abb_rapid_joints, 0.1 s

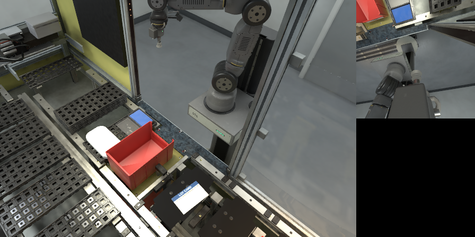R joints 59 -14 10 109 2 86 -49, 269 -221 345, 0 0 -100, 0 -100 0, 40. Torso joints 588. Base. Camera 887 472 922, -50 -45 -74, -70 71 4
MoveAbsJ [58.9,-14.5,9.9,108.7,2.4,85.7,-49.5], vmax, fine, tool0;
g_MoveTo 40.0;
Set_torso [587.8];
Set_base [0.0,0.0,0.0];

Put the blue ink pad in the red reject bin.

MoveAbsJ [56.9,-10.7,13.0,109.9,2.4,80.6,-44.5], vmax, fine, tool0;
Set_base [0.0,0.1,0.0];
